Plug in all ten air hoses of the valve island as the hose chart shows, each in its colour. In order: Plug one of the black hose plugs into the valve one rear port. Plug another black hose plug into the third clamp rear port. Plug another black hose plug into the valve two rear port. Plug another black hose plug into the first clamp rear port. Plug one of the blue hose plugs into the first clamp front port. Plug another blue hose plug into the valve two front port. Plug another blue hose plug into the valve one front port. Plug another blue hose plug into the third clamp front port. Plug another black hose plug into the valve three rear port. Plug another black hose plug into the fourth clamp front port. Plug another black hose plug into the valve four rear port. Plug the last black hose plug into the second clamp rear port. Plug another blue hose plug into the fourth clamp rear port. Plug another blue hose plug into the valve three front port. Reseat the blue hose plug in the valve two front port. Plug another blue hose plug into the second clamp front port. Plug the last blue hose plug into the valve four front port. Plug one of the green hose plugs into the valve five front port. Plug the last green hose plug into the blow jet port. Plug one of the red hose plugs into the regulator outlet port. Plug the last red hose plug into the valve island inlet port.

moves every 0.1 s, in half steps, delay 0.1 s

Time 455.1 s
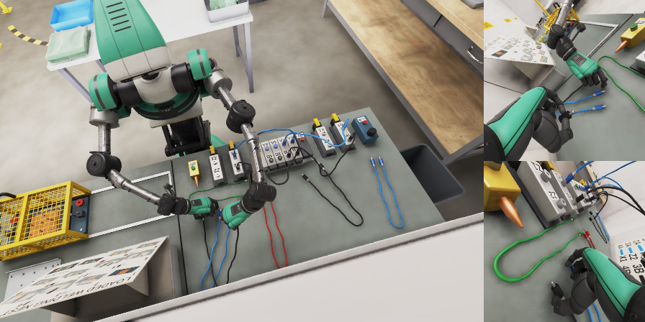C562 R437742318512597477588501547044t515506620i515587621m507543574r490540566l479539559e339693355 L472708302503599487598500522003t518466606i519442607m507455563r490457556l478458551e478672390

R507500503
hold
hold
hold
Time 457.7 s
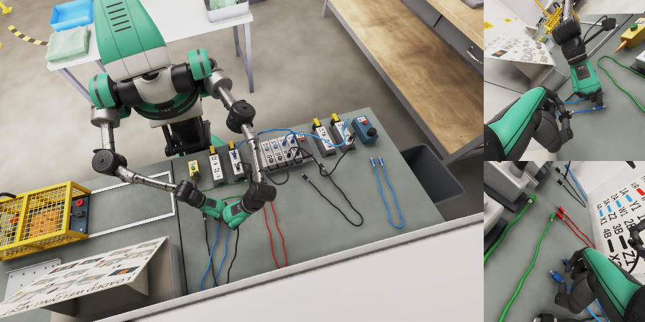C562 R450740314498596474600500492011t517528606i517565608m506544574r490540566l479539560e348688355 L472708302503599487598500522003t518466606i519442607m507455563r490457556l478458551e478672390

hold
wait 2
R498504501
R498510501500498500500
R498512501
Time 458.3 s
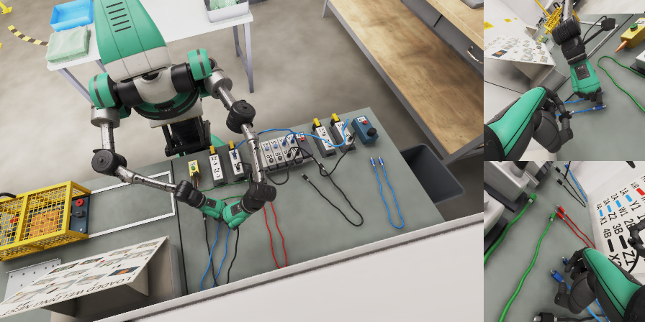C562 R449741314498596474600500493011t517528606i517565608m506544574r490540566l479539560e347689355 L472708302503599487598500522003t518466606i519442607m507455563r490457556l478458551e478672390

R498512501502498499500
R498512501
R498512501
R500510500
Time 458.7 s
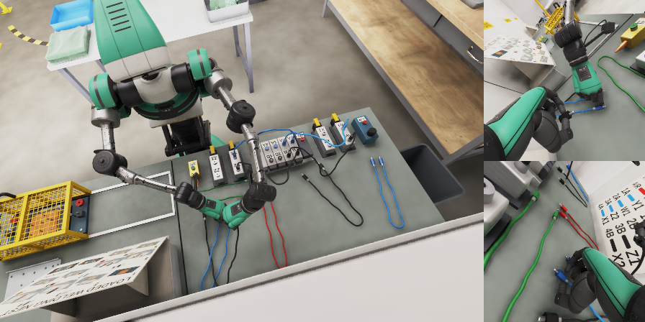C562 R449743314499597475600500494011t517528606i517565608m506544574r490540566l479539560e347690356 L472708302503599487598500522003t518466606i519442607m507455563r490457556l478458551e478672390

R501508502
hold
R500502500
R500500500 Lt502493497i500506497
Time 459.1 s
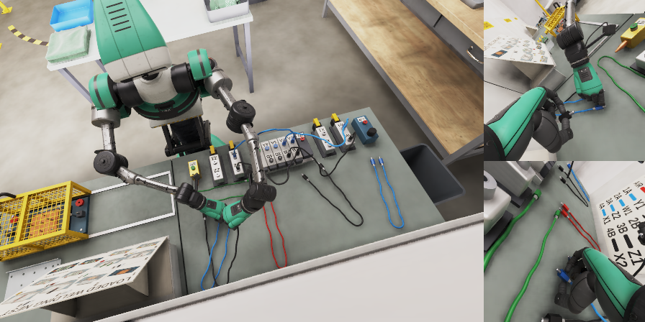C562 R449745314499597474600500494011t517528606i517565608m506544574r490540566l479539560e347691356 L472708302503599487598500522003t518466606i519442607m507455563r490457556l478458551e478672390

hold
hold
hold
hold
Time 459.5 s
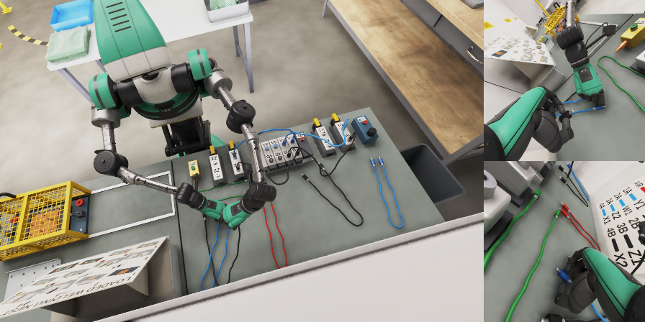C562 R449745314499597475600500494011t517528606i517565608m506544574r490540566l479539560e348691356 L472708302503599487598500522003t520466606i518442608m507455563r490457556l478458551e478672390

hold
hold
hold
hold
hold
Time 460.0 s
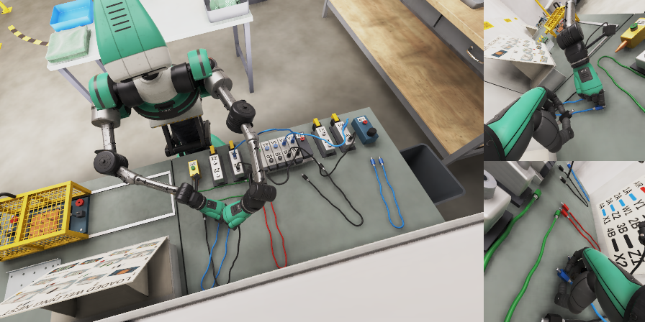C562 R449745314499597475600500494011t517528606i517565608m506544574r490540566l479539560e347691356 L472708302503599487598500522003t520466606i518442608m507455563r490457556l478458551e478672390

hold
hold
Lt499494497
hold
hold
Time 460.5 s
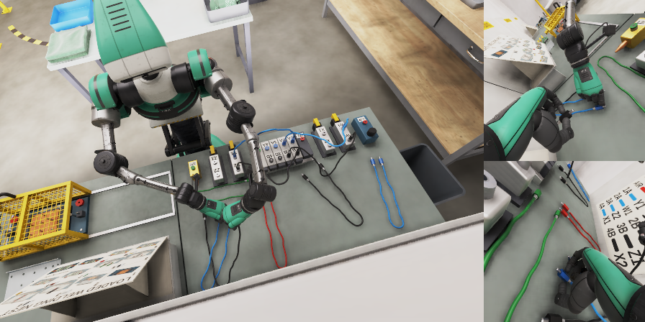C562 R449745314499597475600500494011t517528606i517565608m506544574r490540566l479539560e347691356 L472708302503599487598500522003t520466606i518442608m507455563r490457556l478458551e478672390

hold
hold
hold
hold
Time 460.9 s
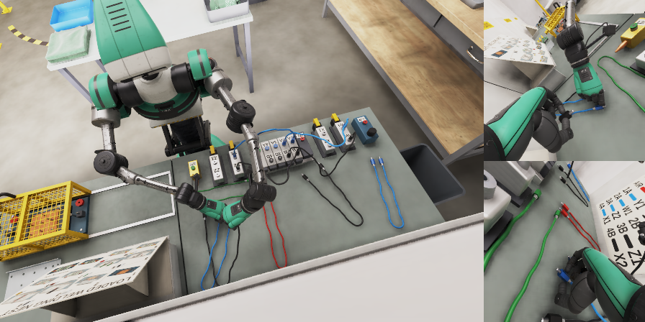C562 R449745314499597475600500494011t517528606i517565608m506544574r490540566l479539560e347691356 L472708302503599487598500522003t519466606i518442608m507455563r490457556l478458551e478672390

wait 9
Rt500505500i500495500
hold
hold
Ri500495500
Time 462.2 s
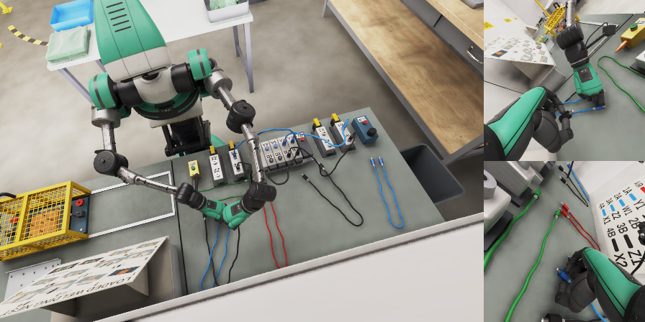C562 R449745314499597475600500494005t517532607i518562608m506544574r490540566l479539560e347691356 L472708302503599487598500522003t519466606i518442608m507455563r490457556l478458551e478672390

Ri500495500
Rt500500499i500497499
Rt501507496i501493495m500500497r500500498l500500498
Rt502514492i503488491r500500497 Lt499494497i501507495
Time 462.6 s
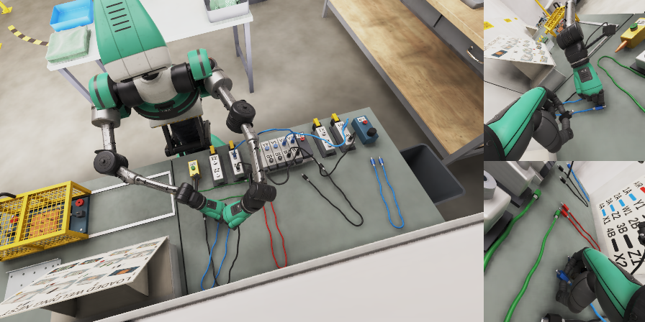C562 R449745314499597474600500494004t517532607i518559608m506544574r490540566l479539560e348691356 L472708302503599487598500522003t519466606i518442608m507455563r490457556l478458551e478672390

Rt502515492i503487492m500500497l501500497
Rt502516492i503485492m500500497r500500497
Rm500500497r500500497l501501497
Rm500500497r500500497
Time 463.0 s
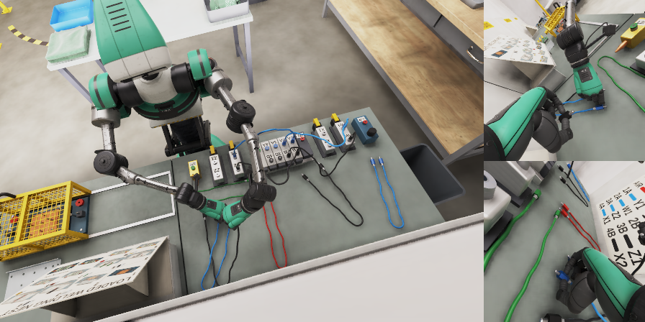C562 R449745314499597475600500494002t517534606i518558607m507544571r490540563l479539557e347691356 L472708302503599487598500522003t518466606i518442608m507455563r490457556l478458551e478672390

Rt502514492i503487493m500500497r500500497l500500498
Rt502515492m500500497r500500497l500500498
R498498501t502516490i503485491m500500497l500500498
R497486499m500500497r500501498l500501498e495486496
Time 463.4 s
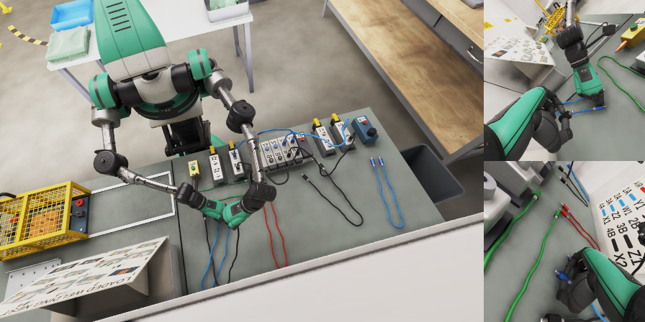C562 R449745314499597475600500494002t517534606i518558607m507544566r491540559l479540553e347691356 L472708302503599487598500522003t518466606i518442608m507455563r490457556l478458551e478672390

R494474499498498501500t502516491
R483460500497490499500m500501498r499501499l500501499
R468458503500482500500
R451466503500480500500m500501499r499501499l500501499
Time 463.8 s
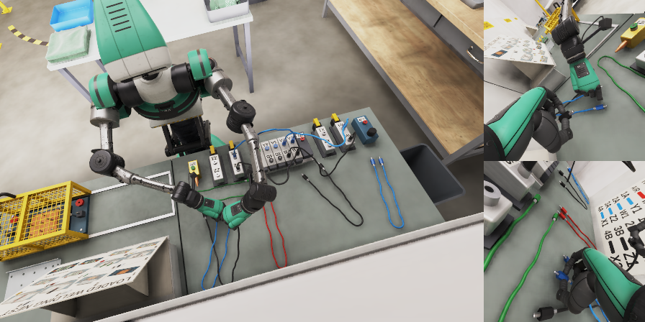C562 R446738314500596473600500500002t517534606i519558608m507545563r490541557l479541552e343688354 L472708302503599487598500522003t518466606i518442608m507455563r490457556l478458551e478672390

R441478502500478500500
R434488497500476500500
R433492491500476500500r500502499
R433500488501476502500
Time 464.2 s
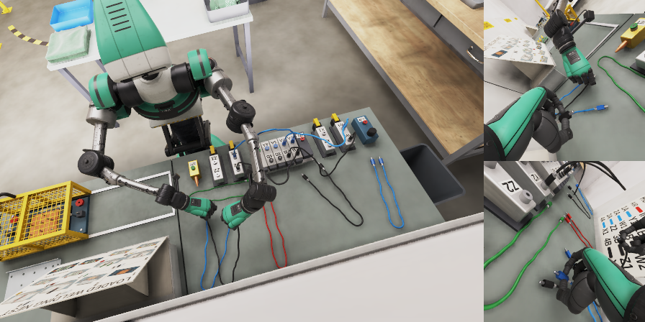C562 R434735314505596473599500515002t517534606i519558608m507545563r490542557l478542551e332688354 L472708302503599487598500522003t518466606i518442608m507455563r490457556l478458551e478672390

R434506482501476502500
R437516480503474501500
R443522481502474499500e475510505
R458532488500480500500
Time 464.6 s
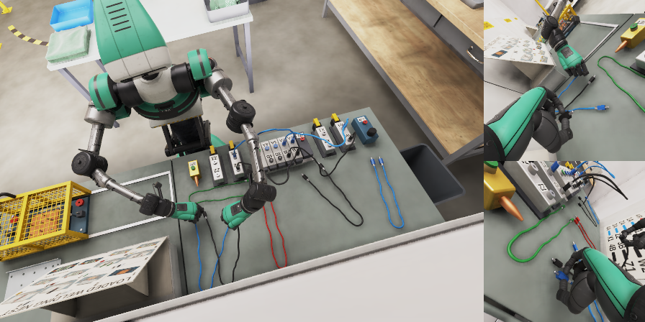C562 R421738310509596475595499532002t517534606i519558608m507545563r490543556l478542551e324691355 L472708302503599487598500522003t518466606i518442608m507455563r490457556l478458551e478672390

R475534493498486501500
R491532497
R499524498501498502500
R499512498
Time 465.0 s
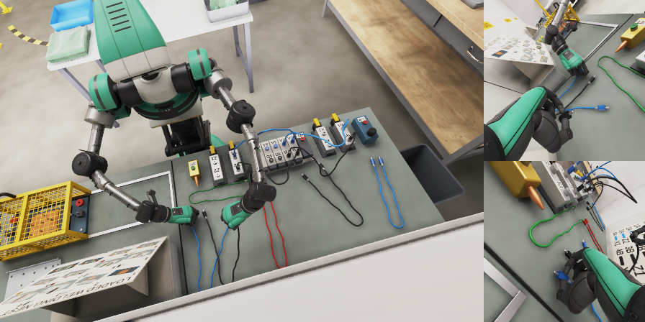C562 R418744309510596475592500538002t517534606i519558608m507545563r490543556l478542551e324693356 L472708302503599487598500522003t518466606i518442608m507455563r490457556l478458551e478672390

hold
hold
hold
R500502500t502508496i501492496
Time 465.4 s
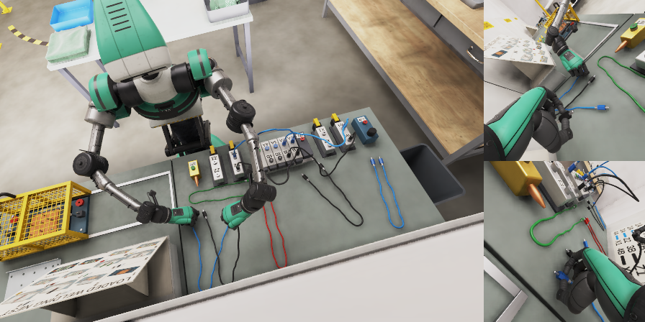C562 R418744309510597476592500538002t517534606i519558608m507545563r490543556l478542551e324693356 L472708302503599487598500522003t518466606i518442608m507455563r490457556l478458551e478672390

Rt500500501i500499500
Rt500499500i500501500
Rt500498500i500502500
Rt500497501i500503500
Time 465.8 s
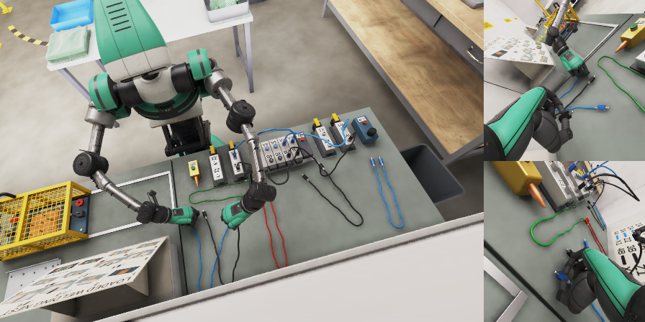C562 R418745309510597476592500538004t517533607i519559608m507545563r490543556l478542551e324693356 L472708302503599487598500522003t518466606i518442608m507455563r490457556l478458551e478672390

Rt500497501i500503500
Rt500495501i499506500m500499504r500498503l500500502
Rt500497499m500500506r500497504l500499503
Rt500499499i498503500m500500506r500498506l501497504
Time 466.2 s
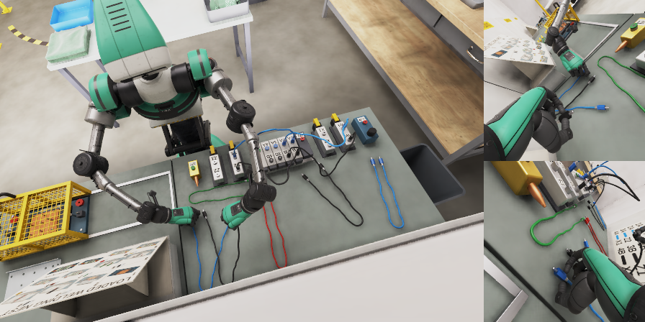C562 R418745309510597476592500538011t517528607i519565608m507544566r490541558l478541553e324693356 L472708302503599487598500522003t518466606i518442608m507455563r490457556l478458551e478672390

Ri499501500m500500506l501498505
Rm500499505l500500503
Rm500499504r500500502l500500503
R500496500r500500502
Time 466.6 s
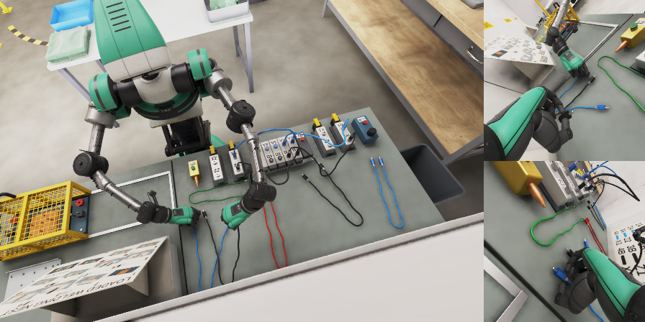C562 R418745309510597476592500538011t517528607i518565608m507544573r490540563l478540557e324693356 L472708302503599487598500522003t518466606i518442608m507455563r490457556l478458551e478672390

R500492500r500500502l500500502
R501480502m500500501r500500502l500500502
R505468504r500500502
R505468504
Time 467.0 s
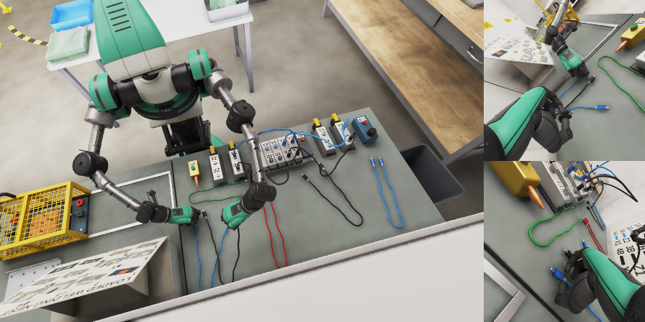C562 R418741309510596476592500538011t517528607i518565608m507543574r490540565l478539560e324692356 L472708302503599487598500522003t518466606i518442608m507455563r490457556l478458551e478672390

R504482502
hold
hold
hold
